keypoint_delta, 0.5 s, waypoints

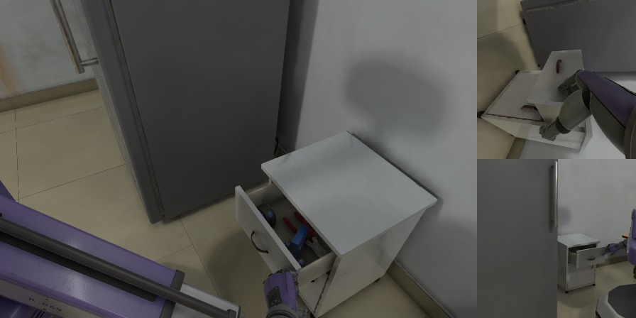R 128 735 340, 59 70 40, -44 -14 89, 51, tips 15 -1 122, 16 96 121, 6 36 86, -9 31 78, -18 32 70. Camera 798, 0 67 74, 100 0 0

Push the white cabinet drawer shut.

R546525546515484476529498473t499500500i499495501m500500500r500500499l500500501
